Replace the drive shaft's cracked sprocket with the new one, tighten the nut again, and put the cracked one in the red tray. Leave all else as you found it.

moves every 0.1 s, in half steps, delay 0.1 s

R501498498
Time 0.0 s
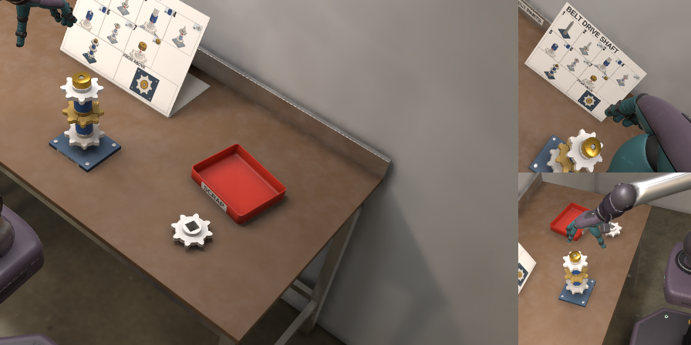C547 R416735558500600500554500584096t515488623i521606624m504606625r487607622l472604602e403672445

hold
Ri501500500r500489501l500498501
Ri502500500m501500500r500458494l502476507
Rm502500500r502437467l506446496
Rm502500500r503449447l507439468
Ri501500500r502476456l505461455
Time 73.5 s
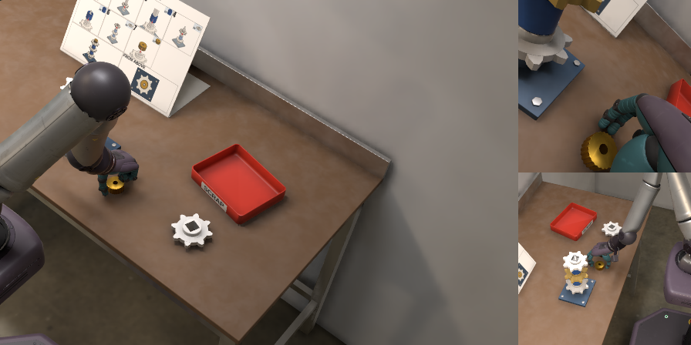C547 R459826532500600500554500584056t515511624i524582625m506583625r490540566l479539559e462697469

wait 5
R497500500
hold
hold
hold
R500498497
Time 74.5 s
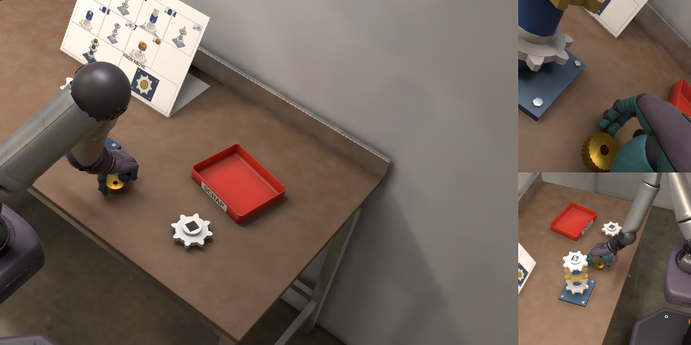C547 R458826532500600500554500584056t515511624i524582625m507583625r490540566l479539559e462697470

hold
R500492497
R498482499
R498470499t500499500i500501500m500501500
R500458500
R500448500t500498500i500502500
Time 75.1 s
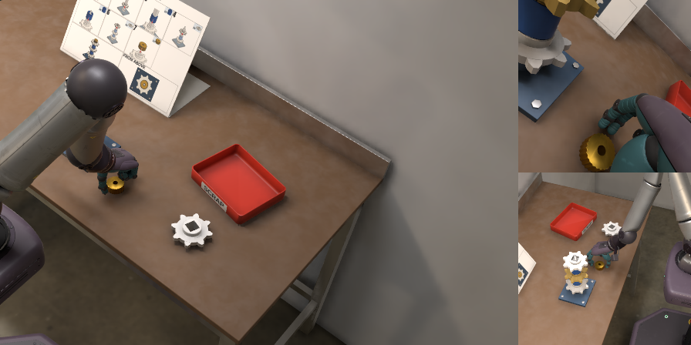C547 R458823532500600500554500584057t515511624i524583625m507583625r490540566l479539559e458693468

R502436501i500501500m500501500
R500426503t500497500i500503500m500503500
R498416506500496500500
R496408509500494500500t500495500i500505500m500505500
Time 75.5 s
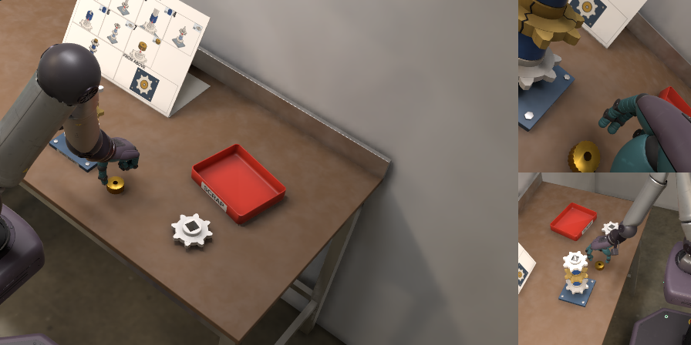C547 R459813533500600500554500584061t515509624i524585625m507585625r490540566l479539559e443682465

R496400509500490500500
R493400510500490500500t500494500i500506500m500506500
R493404510502490501500i500504500
R490412510502490501500t500499500i500501500m500501500
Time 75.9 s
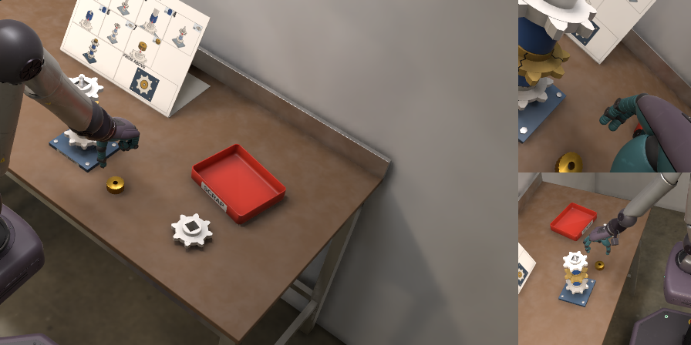C547 R458797534500600499550501587073t515503624i524591626m507591625r490540566l479539559e419674463

R491414508502490501500t500496500i500504500m500504500
R494410505500490500500t500499500i500501500m500501500
R495404506500490500500t500494500i500506500m500506500
R494402508500490500500t500497500i500502500m500501500
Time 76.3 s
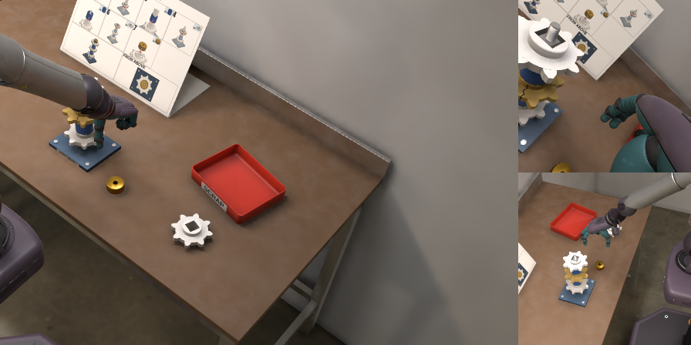C547 R456780537500600500544500590080t515500624i524594626m507594625r490540566l479539559e406672456

R487412518500488500500t500494500i500505500m500506500
R476428532500486500500t500498500i500501500m500502500
R464452548500486500500t500496500i500504500m500505500
R452474564500484500500t500499500i500501500m500502500
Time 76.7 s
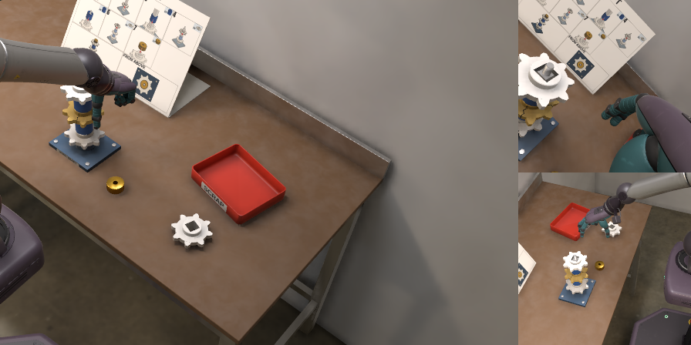C547 R453768541500600500537500593090t515494624i524599626m507599626r490540566l479539559e403672451

R443490572500484500500t500497500i500503500m500503500
R436496577500484500500t500499500
R438496576500486500500t500498500i500502500m500502500
R444496570502486501500i500501500m500502500
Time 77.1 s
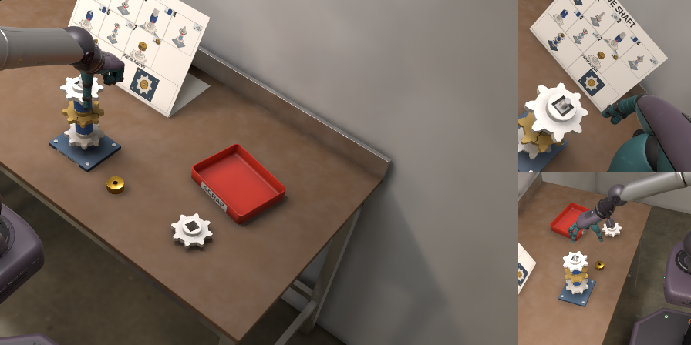C547 R443766554500600500529500596096t515492624i524602625m507602626r490540566l479539559e406672456

R454500558502488501500
R465508546502488501500
R473514532
R482520524
